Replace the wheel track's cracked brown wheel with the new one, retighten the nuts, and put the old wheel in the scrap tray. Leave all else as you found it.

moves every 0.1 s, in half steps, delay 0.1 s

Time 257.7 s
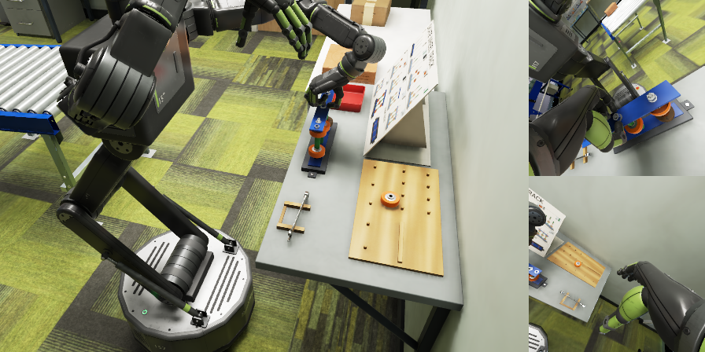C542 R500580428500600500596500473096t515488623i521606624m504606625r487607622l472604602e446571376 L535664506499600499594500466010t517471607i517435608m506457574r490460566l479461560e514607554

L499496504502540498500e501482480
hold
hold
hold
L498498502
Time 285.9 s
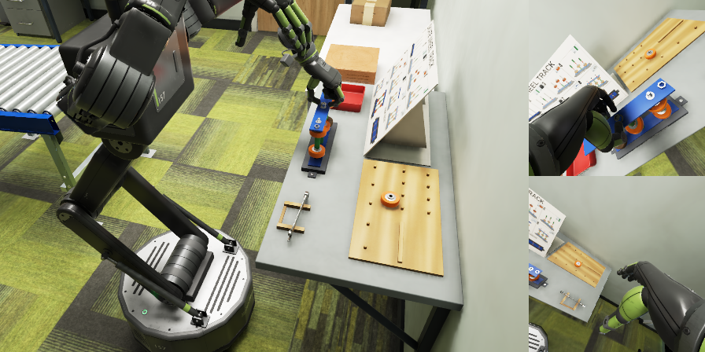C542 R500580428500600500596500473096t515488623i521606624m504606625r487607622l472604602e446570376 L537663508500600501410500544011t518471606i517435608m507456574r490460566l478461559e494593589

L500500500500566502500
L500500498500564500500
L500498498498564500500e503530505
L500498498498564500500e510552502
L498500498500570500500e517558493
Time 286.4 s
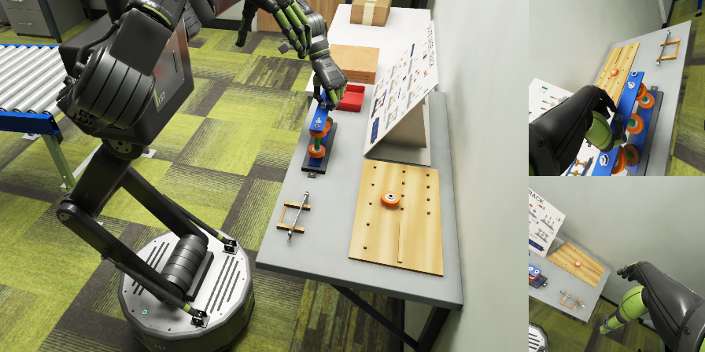C542 R500580428500600500596500473096t515488623i521606624m504606625r487607622l472604602e446570376 L537664507500600500454500589011t518471606i517435608m507456574r490460566l478461559e491597593

L496500497500580498500e528560478
L496500497498572500500
L496500497498540500500
hold
hold
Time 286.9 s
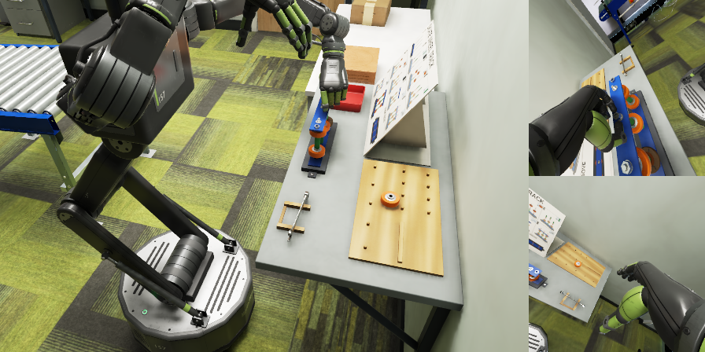C542 R500580428500600500596500473096t515488623i521606624m504606625r487607622l472604602e446570376 L537664507500600499510501600011t518471606i517435608m507456574r490460566l478461559e496608589

hold
hold
L498498500502500500500t500495500i501505500
hold
Li501505500
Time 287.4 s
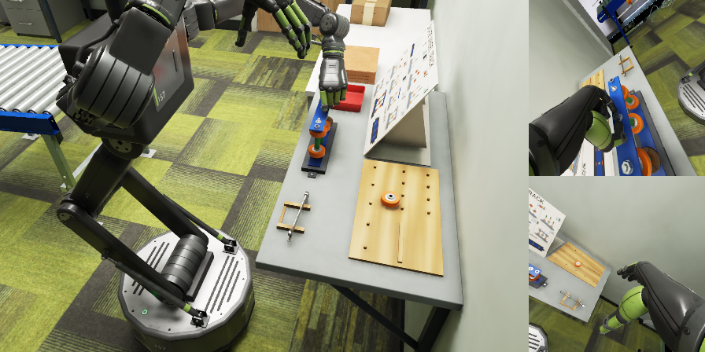C542 R500580428500600500596500473096t515488623i521606624m504606625r487607622l472604602e446570376 L537664507500600500510500599009t518470606i518436608m507456574r490460566l478461559e497608589

Li500503500
Lt500502499i500501499
Lt500500498i500503498m500500498r500500498l501500498
Lt501497497i501505497m500500497r500500497
Lm500500497l501500497
L498498500500494500500t500495499i501505498m500500497r500500497
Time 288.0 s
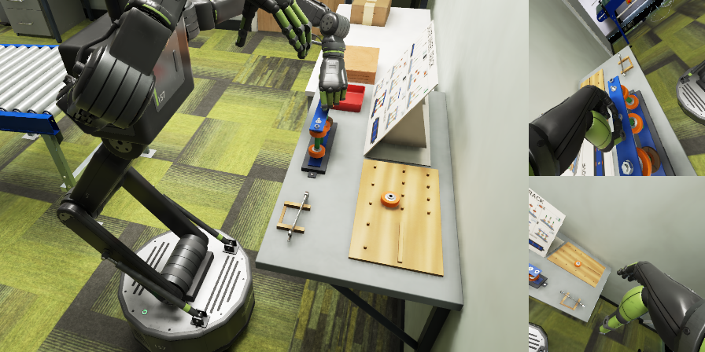C542 R500580428500600500596500473096t515488623i521606624m504606625r487607622l472604602e446570376 L537664507500600500510500599003t518467605i518442607m507456572r490460564l479461558e497608589

L498498500500464500500i501505498m500500497r500500497l501500497
L500496502500434498500i501506498m500500497r500500497
L497496504500422498500t501495498m500500497r500500497l500500498e473482526
L498496502500424500500t501495498m500500497r500499497l500500498
L500498502498426500500m500500497l500500498
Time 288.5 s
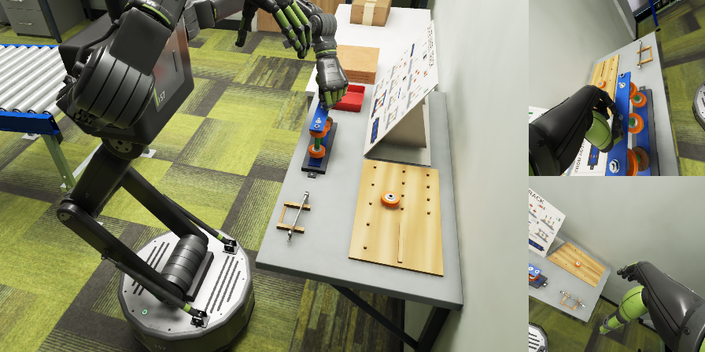C542 R500580428500600500596500473096t515488623i521606624m504606625r487607622l472604602e446570376 L537664507501600501471499596002t517466606i519442607m507456568r490460560l479461554e492606594

L498498502500426500500e498480500
L494498499500428500500m500500497r499499498l500499499
L494496499500426500500i501505498m500499498l500499499
L492496497500418500500t503496499i500504499r500499499
L492498497500408500500t504497499i500503499r500498499l500499499e545492447
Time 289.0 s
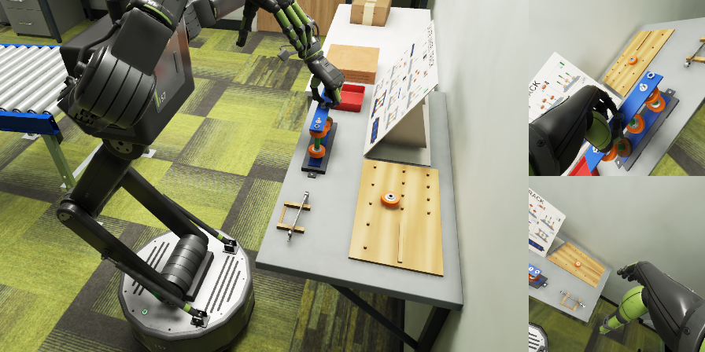C542 R500580429500600500596500473096t515488623i521606624m504606625r487607622l472604602e446571376 L537664508500600500417500556000t515465605i519444607m507456563r490459557l479460552e492603594

L492498497500402500500t504498499i500502499m500500501r500499500l500499500e554486430
L493498493502398500500t504499500i500501500m500501502r500500501l500500501e561486415
L495496493504398501500m500501504r500501503l501500502e558492404
L497494493502398500500t502499500m500501504r500501504l501501503
L497492493502392500500t503499499m500500504r500501504l501501503e542474395
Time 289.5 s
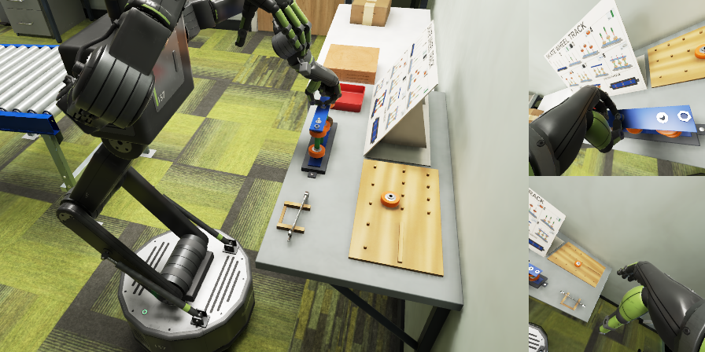C542 R500580428500600500596500473096t515488623i521606624m504606625r487607622l472604602e446571376 L536664509500600499405500470001t515466606i519444608m507456565r490458558l478459552e505600576

L497488491504386503500i500500499m500500503l500501503e529432385
L497484493504382503500t503499499i500501499m500500503r500500502e516424393
L496482497502386500500m500500503r500500502l500500502e505440410
L496486499502426500500t501498499i501503499e499464443
L494492501502470502500t500498500i500499500m499501503r500501503l501501503
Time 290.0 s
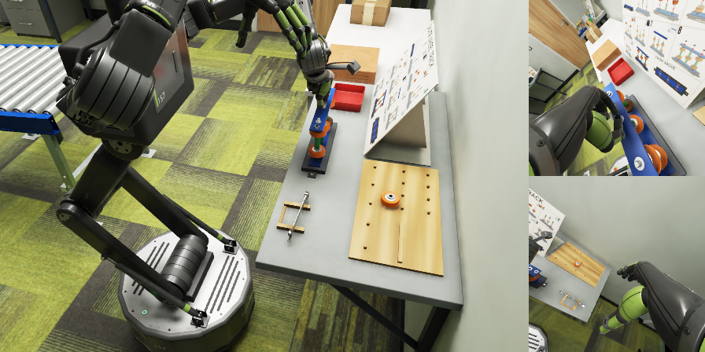C542 R500580428500600500596500473096t515488623i521606624m504606625r487607622l472604602e446570376 L536661507501600499477500403002t518466606i518443608m507456570r490459562l479460556e511587551

Lm499500502r500501503l500500502
R497498504 L498498502500502500500m500500502r500500502l500500502
Lr500500501
Lm500500501
hold
